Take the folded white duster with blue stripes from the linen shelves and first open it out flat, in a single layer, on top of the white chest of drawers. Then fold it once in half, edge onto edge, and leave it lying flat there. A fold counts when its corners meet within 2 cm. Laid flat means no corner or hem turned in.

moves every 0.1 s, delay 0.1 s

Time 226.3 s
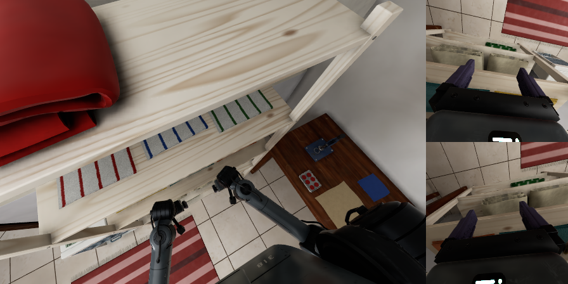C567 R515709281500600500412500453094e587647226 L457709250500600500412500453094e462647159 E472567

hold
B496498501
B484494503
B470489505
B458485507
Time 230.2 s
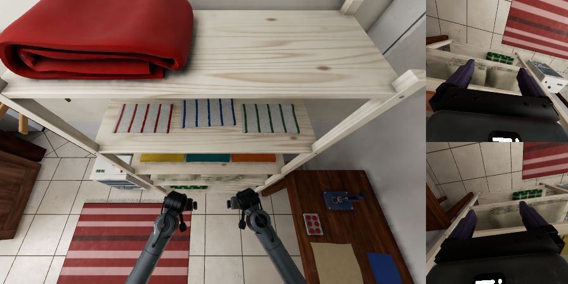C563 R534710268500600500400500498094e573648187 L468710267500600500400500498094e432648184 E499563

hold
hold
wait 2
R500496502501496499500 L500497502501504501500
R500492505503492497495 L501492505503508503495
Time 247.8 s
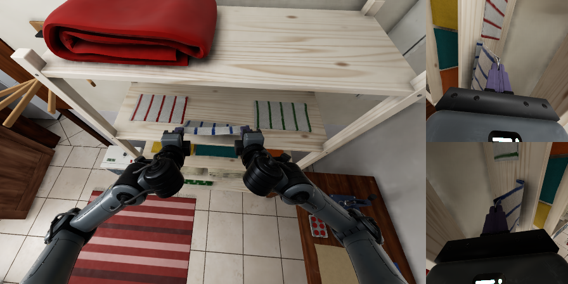C563 R527613322497550587502587450003e603629247 L473613320497550586498414550003e401629245 E500563

B444525526
B446525525
B450523523
B457519520
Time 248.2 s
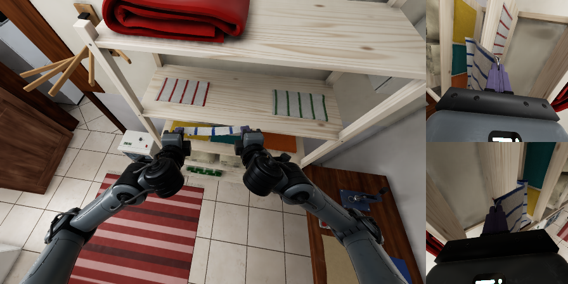C563 R527613322497550587502587450003e603628247 L473613320497550586498414550003e401629245 E500563

B466515516
B477510511
R501499501 B489505505
B499503502
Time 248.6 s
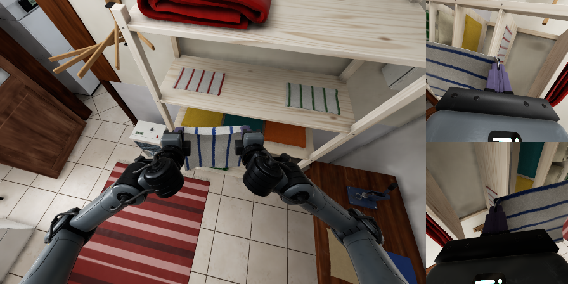C563 R527613322498550587502587450003e603628247 L473613320497550586498414550003e401628246 E500563

B503506504
B505511509
B507517514
B508522517
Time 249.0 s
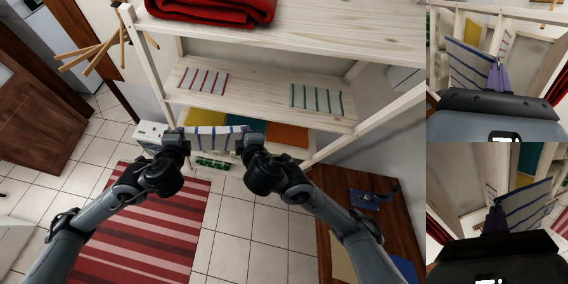C563 R528613322497550587502587450003e602628248 L473613320497550586498414550003e399628245 E500563

B510528521
B512533525
B513537529
B515541532
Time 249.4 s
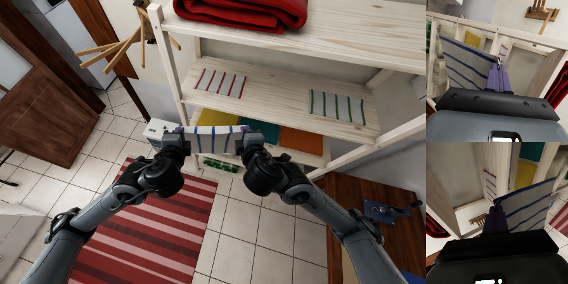C563 R528613322497550587502587450003e603628247 L473613320497550586498414550003e400628245 E500563

B516546536
B518550539
B519553542
B520557544
